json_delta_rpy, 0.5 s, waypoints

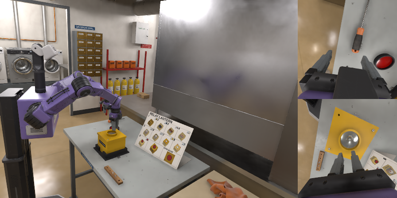R 519 -62 202, 1 0 -100, 60 80 0, 26. L 538 521 93, 0 0 -100, 41 -91 0, 94. Base. Camera 300 -1344 809, 32 90 -28, 95 -31 8

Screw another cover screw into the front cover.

{"right": {"position": {"x": -23.0, "y": -123.5, "z": -51.4}, "rotation": {"roll": -0.2, "pitch": 0.6, "yaw": 61.6}}, "left": {"position": {"x": -0.1, "y": 0.2, "z": -0.3}}}
